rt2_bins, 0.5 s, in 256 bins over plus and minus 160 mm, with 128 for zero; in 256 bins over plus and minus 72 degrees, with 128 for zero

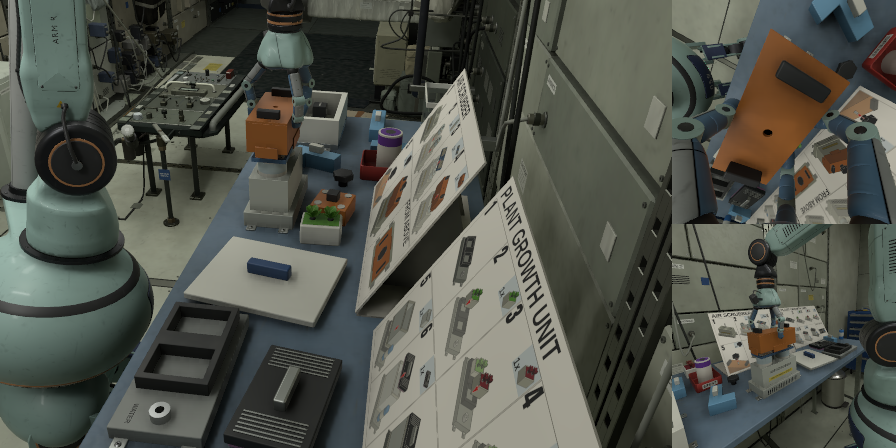R 317 -44 191, 0 0 -100, 80 -60 0, 73, tips 0 -60 146, 29 22 146, -29 23 146. Base. Camera -132 -975 573, 45 74 -51, 87 -50 3

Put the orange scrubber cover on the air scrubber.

0 128 128 118 128 128 128 151 128 128 128 129 128 128 127 127 128 128 128 128
